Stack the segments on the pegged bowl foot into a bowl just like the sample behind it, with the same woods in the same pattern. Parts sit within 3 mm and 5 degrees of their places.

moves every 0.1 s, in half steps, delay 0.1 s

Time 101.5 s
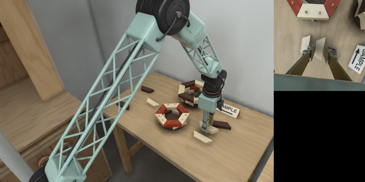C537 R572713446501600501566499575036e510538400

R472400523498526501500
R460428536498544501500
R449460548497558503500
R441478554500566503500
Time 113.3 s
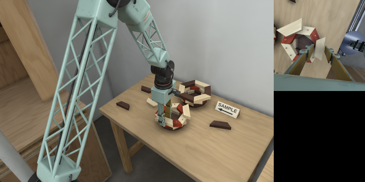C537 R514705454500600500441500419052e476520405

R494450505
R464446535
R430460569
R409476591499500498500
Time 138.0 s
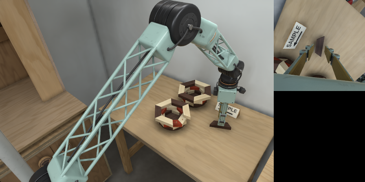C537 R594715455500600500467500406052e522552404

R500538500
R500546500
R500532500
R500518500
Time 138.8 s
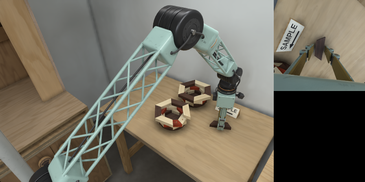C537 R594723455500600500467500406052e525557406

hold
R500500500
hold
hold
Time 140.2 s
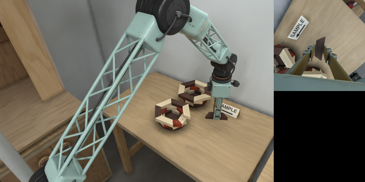C537 R582699454502600501481502402036e509537399

R411442496497464505500
R397468494497458505500
R388490494498456504500
R386506493498454504500
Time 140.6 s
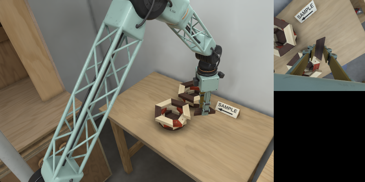C537 R561691453502600501510501400036e495525396

R387512492498454504500
R400518495498458504500
R415520495498466504500
R441522497498480504500
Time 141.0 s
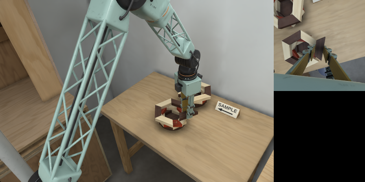C537 R540694451502600501539500408036e485520397

R462520498498490504500
R483512498
hold
hold
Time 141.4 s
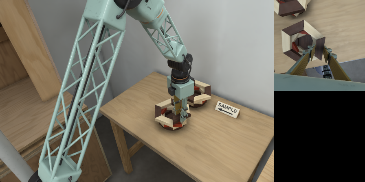C537 R535697451500600500543500410036e484520399

hold
R500508500
R500518503
R498522504
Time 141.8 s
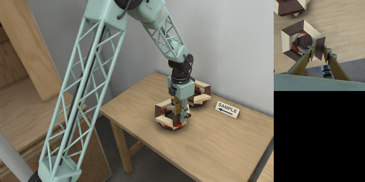C537 R535699451500600500543500409036e485521400

R497520505
R498516504
R501516502
R500516500
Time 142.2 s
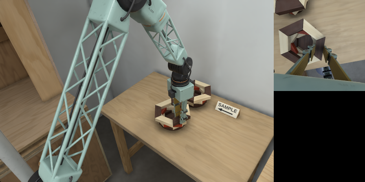C537 R535703452500600499543500409036e486523402

R500516500
R500510500
hold
hold
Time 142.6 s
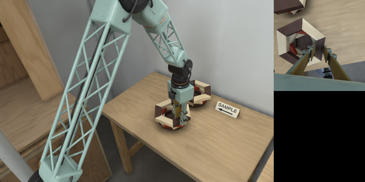C537 R535705452500600500543500409036e487524403

R500502500500500500519
hold
hold
hold
hold
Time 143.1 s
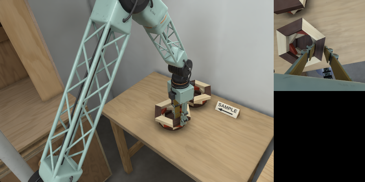C537 R535705452500600500543500409055e487524403

hold
R500482500
R500450500
R495418494500500500524
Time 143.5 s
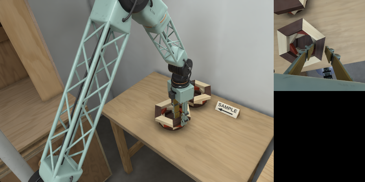C537 R535701452500600500543500409055e485522401

R484400484
R476402474500500500540
R469412469500500503535
R473434470
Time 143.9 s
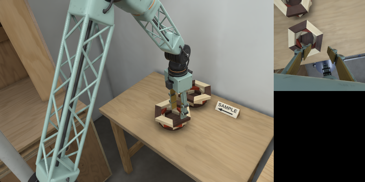C537 R530681447501600501543501410093e473510388

R481460480
R487482487
hold
hold
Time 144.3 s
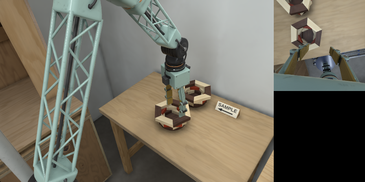C537 R527675444500600501542501409099e469507384

hold
hold
hold
R500500500
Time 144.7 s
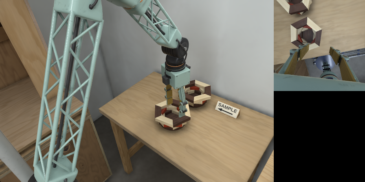C537 R527675444499600500543500409099e470507384

hold
hold
hold
hold
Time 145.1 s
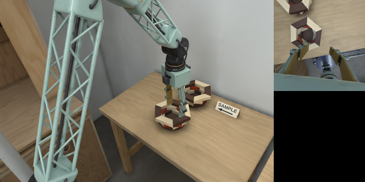C537 R527675444499600500543500409099e470507384

hold
hold
hold
hold
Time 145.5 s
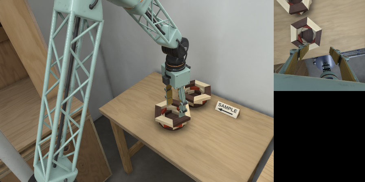C537 R527675444499600500543500409099e470507384

done
